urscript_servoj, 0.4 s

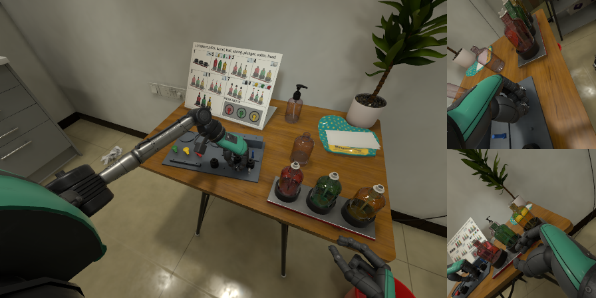R joints -23 43 -29 120 82 25 25, 376 -100 818, 53 84 -14, 84 -54 0, 15, tips 15 32 124, 23 61 125, 6 62 125, -10 40 66, -22 39 60. L joints 37 42 -31 83 79 -70 -56, 523 222 781, 0 0 -100, -36 93 0, 0, tips 15 -40 124, 24 -57 125, 6 -51 125, -10 -40 63, -21 -39 57. Torso joints 248. Base. Head 27 39. Camera 128 39 1303, 61 35 -71, 45 -89 -5
servoj([-0.4028, 0.7443, -0.5040, 2.0904, 1.4251, 0.4300, 0.4340]) # right
rq_move(216) # right
set_thumb([0.015, 0.032, 0.124]) # right
set_index([0.023, 0.061, 0.125]) # right
set_middle([0.006, 0.062, 0.125]) # right
set_ring([-0.010, 0.040, 0.066]) # right
set_little([-0.022, 0.039, 0.060]) # right
servoj([0.6380, 0.7268, -0.5454, 1.4486, 1.3732, -1.2202, -0.9754]) # left
rq_move(255) # left
set_thumb([0.015, -0.040, 0.124]) # left
set_index([0.024, -0.057, 0.125]) # left
set_middle([0.006, -0.051, 0.125]) # left
set_ring([-0.010, -0.040, 0.063]) # left
set_little([-0.021, -0.039, 0.057]) # left
set_torso([0.248])
set_base([0.000, 0.000, 0.0000])
set_head([0.4699, 0.6791])

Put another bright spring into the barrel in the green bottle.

servoj([-0.4029, 0.7447, -0.5041, 2.0903, 1.4247, 0.4303, 0.4350]) # right
rq_move(215) # right
set_thumb([0.015, 0.031, 0.124]) # right
set_ring([-0.010, 0.041, 0.066]) # right
set_little([-0.021, 0.039, 0.060]) # right
servoj([0.6661, 0.7426, -0.5294, 1.5315, 1.3836, -1.2677, -0.8993]) # left
set_thumb([0.016, -0.045, 0.123]) # left
set_index([0.023, -0.054, 0.124]) # left
set_middle([0.006, -0.050, 0.125]) # left
set_ring([-0.010, -0.041, 0.061]) # left
set_little([-0.021, -0.040, 0.056]) # left
set_base([0.000, 0.000, -0.0001])
